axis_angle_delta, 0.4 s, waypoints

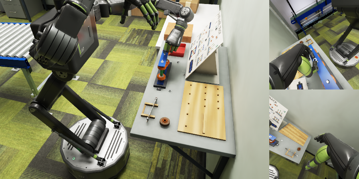R 404 -134 1282, 0 0 -100, 100 0 0, 96, tips 15 -12 123, 21 106 124, 4 106 125, -13 107 122, -28 104 102. L 463 207 963, -28 0 -96, 14 99 -4, 3, tips 18 -33 107, 18 -58 109, 7 -44 67, -10 -42 60, -21 -40 54. Base. Camera 595 -816 1599, -22 71 -67, 96 27 -3

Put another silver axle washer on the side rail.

right position: 0.1 0.0 0.0
left position: -0.1 0.0 -0.6; rotation: -0.59 0.80 0.09 0.2; gripper: 0.0; thumb: 0.0 -0.3 -0.2; index: 0.0 0.3 -0.2; middle: 0.0 0.0 0.0; ring: 0.0 0.0 0.0; little: 0.0 0.0 0.0
base: 0.0 0.0 0.0
